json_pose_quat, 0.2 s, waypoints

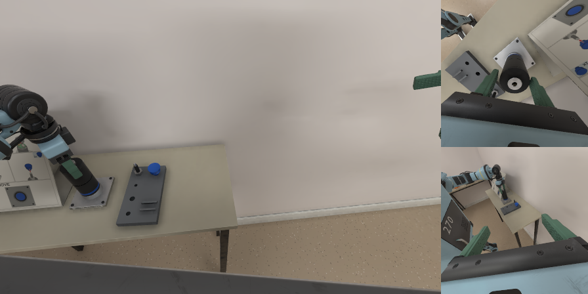R 365 -284 434, 24 88 -41, 97 -24 4, 110. L 431 452 144, 0 0 -100, 65 76 0, 66. Base. Head 4 46. Camera 96 6 600, 69 5 -72, 7 -100 0
{"right": {"position": [0.365, -0.284, 0.434], "rotation": [0.322, -0.656, -0.524, -0.438], "gripper": 0.110}, "left": {"position": [0.431, 0.452, 0.144], "rotation": [0.001, -0.347, -0.938, 0.000], "gripper": 0.066}, "base": [0.000, 0.000, 0.000], "head": [0.070, 0.802]}

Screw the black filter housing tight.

{"left": {"gripper": 0.030}}
